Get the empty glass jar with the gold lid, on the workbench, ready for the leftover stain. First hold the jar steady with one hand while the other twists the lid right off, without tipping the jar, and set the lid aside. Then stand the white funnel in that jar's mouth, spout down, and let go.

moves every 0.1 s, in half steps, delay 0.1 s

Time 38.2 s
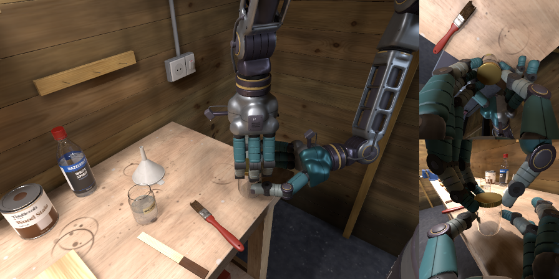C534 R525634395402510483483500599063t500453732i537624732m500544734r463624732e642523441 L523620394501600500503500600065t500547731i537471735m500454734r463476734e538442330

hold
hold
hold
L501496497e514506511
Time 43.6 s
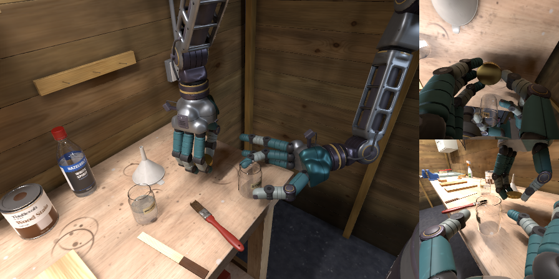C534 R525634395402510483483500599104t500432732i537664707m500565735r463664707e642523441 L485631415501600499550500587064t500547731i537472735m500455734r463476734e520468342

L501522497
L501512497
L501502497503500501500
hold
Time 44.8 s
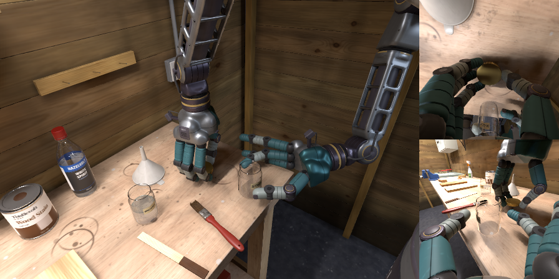C534 R525634395402510483483500599104t500432732i537664707m500565735r463664707e642523441 L485639415500600501550499586064t500547731i537472735m500455734r463476734e519472344

hold
L498500496
L498500496
L500500496
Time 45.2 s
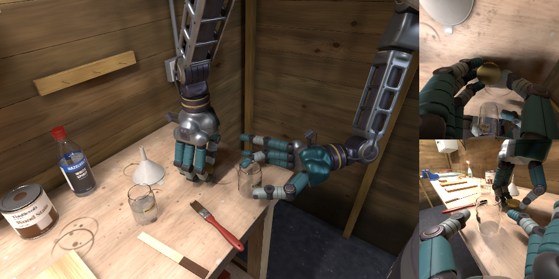C534 R525634395402510483483500599104t500432732i537664707m500565735r463664707e642523441 L485640415500600501550499586064t500547731i537472735m500455734r463476734e519473344

L501500497
L501500497
hold
L500498496
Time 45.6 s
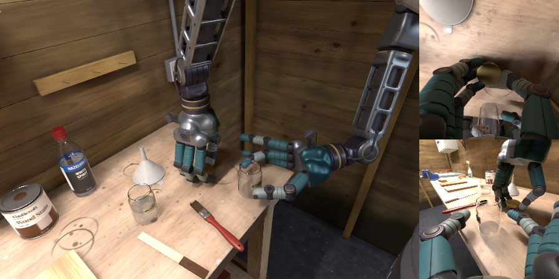C534 R525634395402510483483500599104t500432732i537664707m500565735r463664707e642523441 L485641415500600501550499586064t500547731i537472735m500455734r463476734e519473344

hold
hold
hold
L501498497
hold
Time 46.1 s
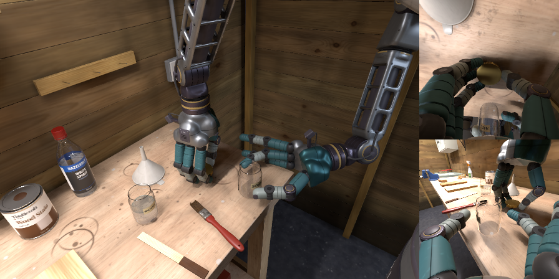C534 R525634395402510483483500599104t500432732i537664707m500565735r463664707e642523441 L485641415500600501550499586064t500547731i537472735m500455734r463476734e519473344

L501500497
hold
L500500496
L501496497
hold
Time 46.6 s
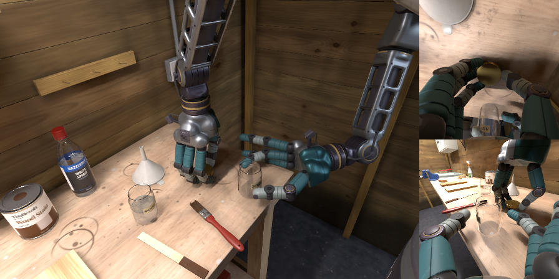C534 R525634395402510483483500599104t500432732i537664707m500565735r463664707e642523441 L485641415500600501550499586064t500547731i537472734m500455734r463476734e519474344

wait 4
Lt500484496i500510497m500510498r500506498
Lt500495499i500503499m500503499r500502499
L501494497t500501500i500499500m500499500r500499500
Lt500501500i500499500m500499500r500498500
Lt500501500i500498500m500498500r500498500
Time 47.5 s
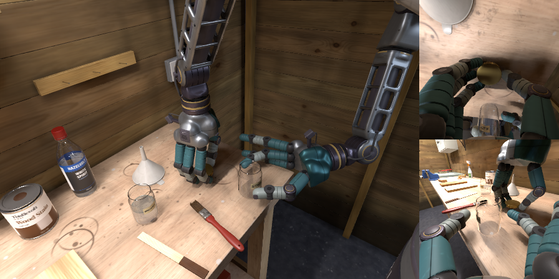C534 R525634395402510483483500599104t500432732i537664707m500565735r463664707e642523441 L485641415500600501550499586067t500549731i537470735m500454734r463475734e519473344

Lt500502500i500498500m500498500r500497500
Lt500506500i500491500m500493500r500491500
Lt500513500i500484499m500489500r500485499
Lt500517500i500474499m500484500r500470500
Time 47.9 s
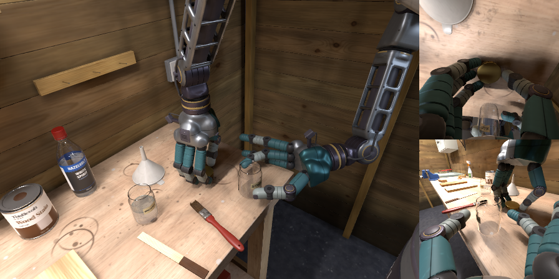C534 R525634395402510483483500599104t500432732i537664707m500565735r463664707e642523441 L485641415500600501550499586076t500553731i537465735m500449734r463469734e519473344

Lt500511500i500479500m500489500
Lt500504500i500488500m500496500
Lt500499500m500501500
Lt500497500m500503500
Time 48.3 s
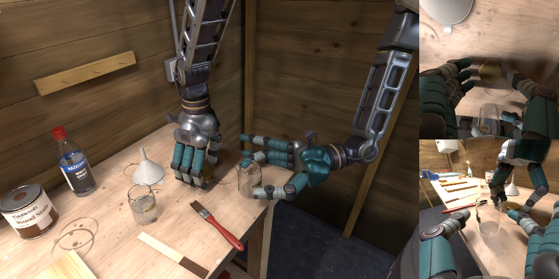C534 R525634395402510483483500599104t500432732i537664707m500565735r463664707e642523441 L485641415500600501550499586100t500565732i537442734m500437734r463442734e519473344

Lt500497500m500504500
hold
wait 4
L501494497
hold
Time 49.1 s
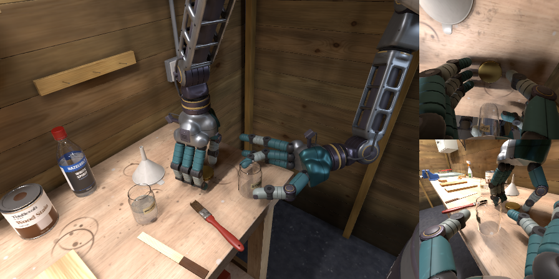C534 R525634395402510483483500599104t500432732i537664707m500565735r463664707e642523441 L485641415500600501550499586093t500562732i537442734m500441734r463441734e519473344

hold
hold
hold
L499490498t500503500i500496500m500496500r500496500
L500482496t500509500i500490500m500491500r500490500
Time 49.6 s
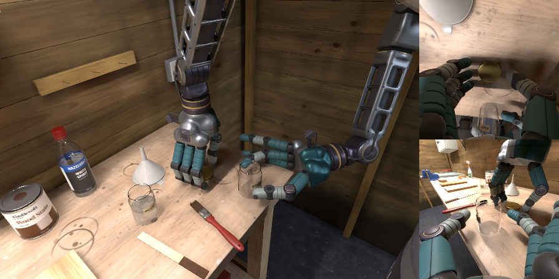C534 R525634395402510483483500599104t500432732i537664707m500565735r463664707e642523441 L485641415500600501550499586093t500562732i537441734m500441734r463441734e519473344

L500468496t500514500i500485500m500486500r500485500
L502458495t500517500i500483500m500483500r500483500
L503444496t500518500i500482500m500482500r500483500
R501494497 L501430497r500488500
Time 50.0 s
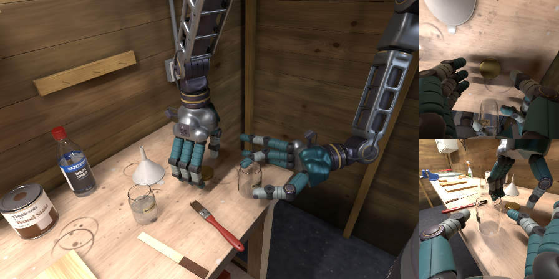C534 R525634395402510483483500599104t500432732i537664707m500565735r463664707e642523441 L485635415500600501550499586125t500577732i537424734m500424734r463424734e520469342

R501490497 L503416496t500508500
R504484498 L503406492498502501500
R504476498 L509398491497506499500
R504468500 L511394490497510499500
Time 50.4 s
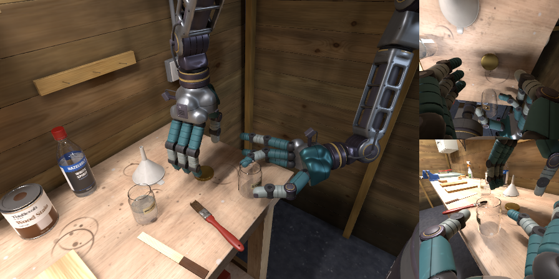C534 R526633395402510483483500599104t500432732i537664707m500565735r463664707e642522441 L486619414499600502551499586144t500587732i537415734m500415734r463415734e523459337

R505462502 L513396489497512499500
R506458504 L516402487497516499500
R507452505 L518404487497520499500e503460465
R505448506 L521406485497522499500
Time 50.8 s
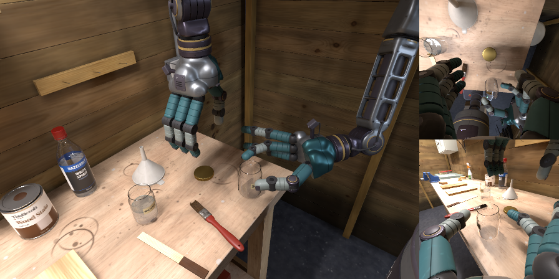C534 R527626396402511483483500599104t500432732i537664707m500565735r463664707e644514440 L489599413499600502559499581144t500588732i537415734m500415734r463415734e526447329

R504446507 L521406483497524499500
R501446511 L525408483497524499500
R498448514 L527410482497526499500
R494454519 L530416480497526499500
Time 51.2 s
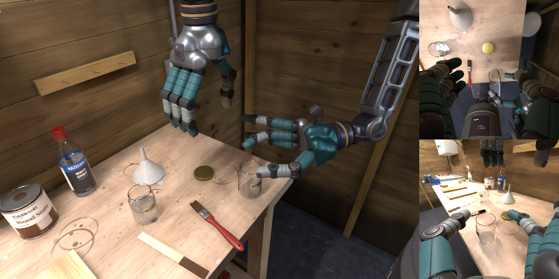C534 R528615398402511483483500599104t500432732i537664707m500565735r463664706e645503439 L493581410499600502571499570144t500588732i537415734m500415734r463415734e528436320

R488460521499498503500 L529420478496526497500
R483464524 L531422478496524497500
R478470527501496502500 L532426475497524499500
R475474530 L538428472497526499500
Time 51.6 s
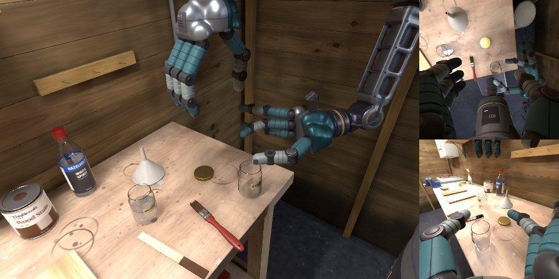C534 R525608403402511482482501598104t500432732i537664707m500565735r463664706e644494437 L499565406500600501583500556144t500588732i537415734m500415734r463415734e531428311

R471478532502496504500 L541432470497526499500
R468482534 L542434472497524499500
R461488538501498502500 L542440472497524499500
R455494536501498502500 L542444472496524497500
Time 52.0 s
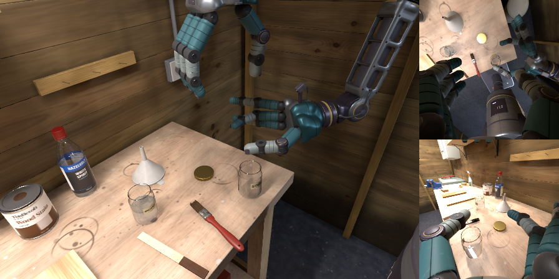C534 R519605410403509479479500598104t500432732i537664707m500565735r463664706e641491437 L507552401499600502591500541144t500588732i537415734m500415734r463415734e534421301

R448496535501496502500 L541452470496524497500
R446500536 L538460472496524500500
R438504538500498500500 L533466477497520499500
R434508538 L530472480497516499500
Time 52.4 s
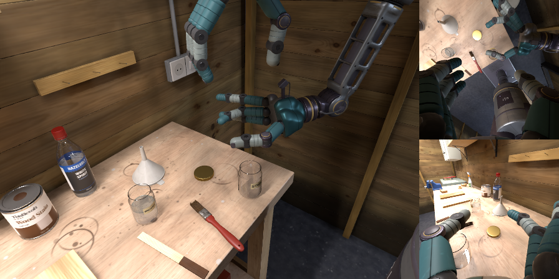C534 R509605418404508475475500597104t500432732i537664707m500565735r463664706e634493437 L515543396499600501597501524144t500588732i537415734m500415734r463415734e536417293

R426512535500500500500 L521480483496512497500
R422514532503500501500 L514486488497510499500
R418520528503500501500 L507490492
R415524523502500499500 L506494495499502498500
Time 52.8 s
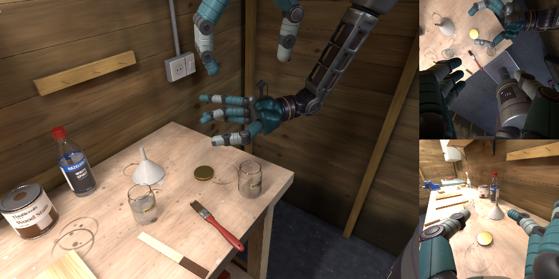C534 R494608425404507472472500596104t500432732i537664707m500565735r463664706e624499439 L519540394499600500599501516144t500588732i537415734m500415734r463415734e537415289

R411528514500500500500
R411528509502500499500e431550497
R411530502502502499500e432550494 L500496496
R418526497502502499500
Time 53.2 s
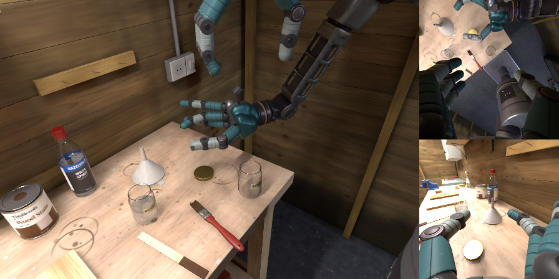C534 R476614429406506468468500595104t500432732i537664707m500565735r463664706e612509439 L519540394500600500599500516144t500588732i537415734m500415734r463415734e537415289

R425524493502502499500
R436522494502502499500
R446518491
R459514489502504499500
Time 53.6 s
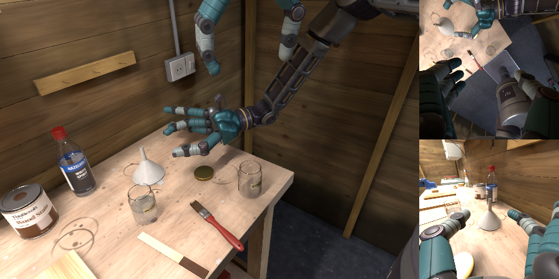C534 R461620428406506466466500594104t500432732i537664707m500565735r463664706e600518437 L519540394500600500599500516144t500588732i537415734m500415734r463415734e537415289

R470508490
R482504496
R493500499
hold
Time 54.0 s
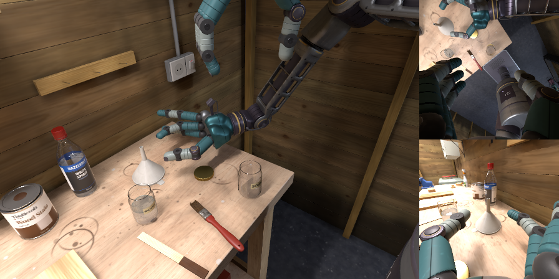C534 R455622427406506467467500594104t500432732i537664707m500565735r463664706e596522436 L519540394500600500599500516144t500588732i537415734m500415734r463415734e537415289

hold
R501498497500500500500
hold
hold
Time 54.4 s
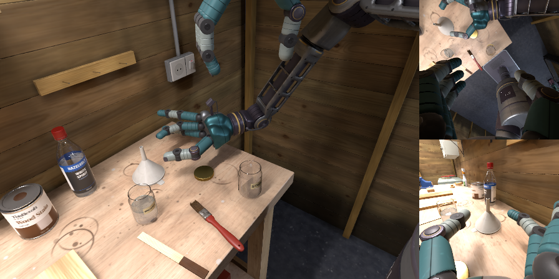C534 R455622427406506467467500594104t500432732i537664707m500565735r463664706e596522436 L519540394500600500599500516144t500588732i537415734m500415734r463415734e537415289

R500496496
Rt500503500m500497500
R497496495t500509500m500491500
R496498496t500512500m500488500
R492500493t500512500m500488500
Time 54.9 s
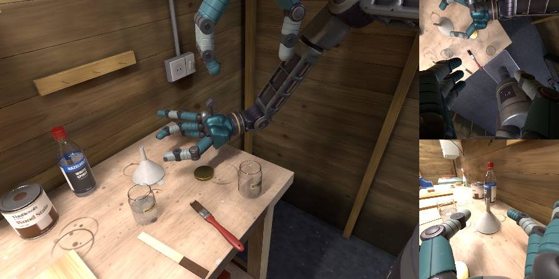C534 R455622427406506467467500594098t500435732i537664707m500562735r463664706e595522436 L519540394500600500599500516144t500588732i537415734m500415734r463415734e537415289

R489502492t500512500m500488500
R484502490t500512500m500488500
R480504488t500512500m500487500
R479504486t500512500m500487500
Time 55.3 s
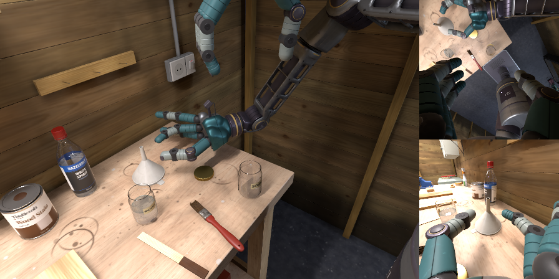C534 R453623426406506467467500594069t500449732i537664707m500547735r463664706e594524435 L519540394500600500599500516144t500588732i537415734m500415734r463415734e537415289

R478504487t500512500m500488500
R479504488t500506500m500494500
R479504488t500505500m500496500
R481502489m500496499r500499501
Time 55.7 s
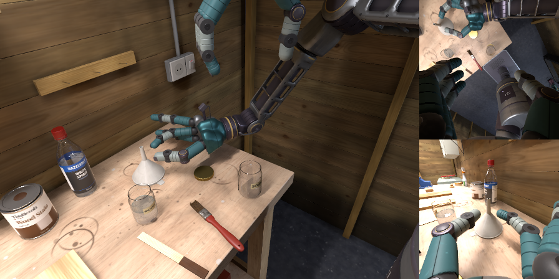C534 R449625424406506467467500594042t500462732i537664707m500532735r463664706e591527434 L519540394500600500599500516144t500588732i537415734m500415734r463415734e537415289

R481500489t500507498i500494505m500488496r500493506
R481500489t500502499i500500499m500498499r500499500
R480500488t500501500i500502499m500503501r500502498
R482500487
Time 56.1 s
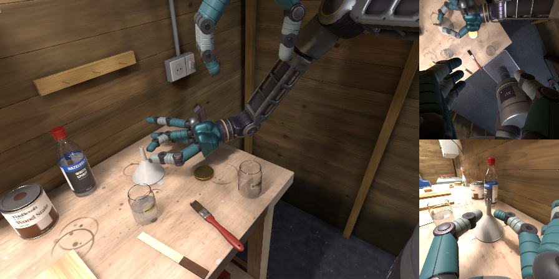C534 R445626422406506467467500594029t500467731i537660710m500525732r463660710e588528433 L519540394500600500599500516144t500588732i537415734m500415734r463415734e537415289

R483498488
R484498490
R485498492
R487498493m500501500
